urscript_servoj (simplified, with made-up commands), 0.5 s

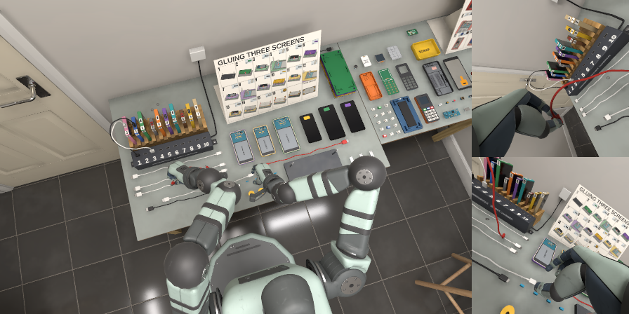R joints 127 25 48 133 49 31 22, 443 -88 107, 4 28 -96, 99 -14 0, 15, tips 13 20 105, 13 58 105, 5 37 62, -8 34 55. L joints 154 -6 36 108 66 -24 5, 475 179 260, -17 45 -88, -93 -37 0, 0, tips 13 -33 104, 14 -47 105, 6 -38 53, -8 -36 47. Torso joints 696. Base. Camera 243 69 1253, 25 -9 -96, -28 -96 2
right: servoj([2.2144, 0.4328, 0.8427, 2.3294, 0.8471, 0.5386, 0.3922])
right: rq_move(209)
right: set_thumb([0.013, 0.020, 0.105])
right: set_index([0.013, 0.058, 0.105])
right: set_middle([0.005, 0.037, 0.062])
right: set_ring([-0.008, 0.034, 0.055])
left: servoj([2.6834, -0.1072, 0.6359, 1.8789, 1.1467, -0.4137, 0.0941])
left: rq_move(255)
left: set_thumb([0.013, -0.033, 0.104])
left: set_index([0.014, -0.047, 0.105])
left: set_middle([0.006, -0.038, 0.053])
left: set_ring([-0.008, -0.036, 0.047])
set_torso([0.696])
set_base([0.000, 0.000, 0.0000])

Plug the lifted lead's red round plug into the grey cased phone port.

right: servoj([2.1517, 0.3854, 0.8536, 2.3060, 0.8320, 0.6352, 0.5402])
right: rq_move(208)
right: set_ring([-0.008, 0.034, 0.056])
left: servoj([2.7170, -0.1351, 0.6475, 1.7415, 1.1837, -0.5479, 0.0714])
left: set_thumb([0.017, -0.056, 0.093])
left: set_index([0.019, -0.024, 0.093])
left: set_middle([0.006, -0.038, 0.052])
set_base([0.000, 0.000, -0.0002])
